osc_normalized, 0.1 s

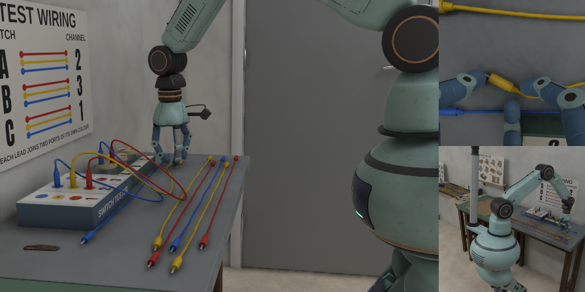R 495 -226 24, -3 -3 -100, 47 88 -4, 33, tips 0 -39 147, 16 9 148, -14 8 147. Base. Camera 224 885 308, 13 -97 -22, -99 -14 0

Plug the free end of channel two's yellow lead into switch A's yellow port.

[-0.003, 0.005, -0.011, 0.000, 0.000, 0.000, 0.60, 0.000, 0.000, 0.000, 0.000, 0.000, 0.000, 0.000, 0.000, 0.000, 0.000, 0.000, 0.000]
